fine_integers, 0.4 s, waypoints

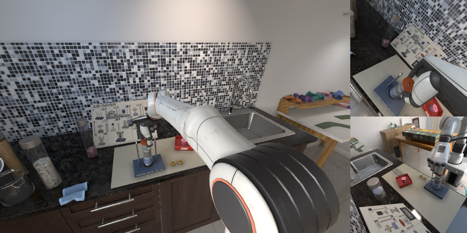R 635 145 162, 0 0 -100, 93 36 0, 26, tips 21 34 176, 22 99 178, 9 64 89, -15 61 79, -31 59 72. Camera 30 136 618, 86 -20 -46, -23 -97 0
63535,14517,16240,-17836,-25854,55,2643,2125,3383,17612,2196,9864,17783,939,6447,8908,-1453,6119,7926,-3129,5901,7191

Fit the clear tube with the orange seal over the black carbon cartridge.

63469,14525,16041,-17837,-25847,56,1139,2264,4767,17316,2326,8553,17494,942,6450,8897,-1479,6113,7925,-3024,5865,7247
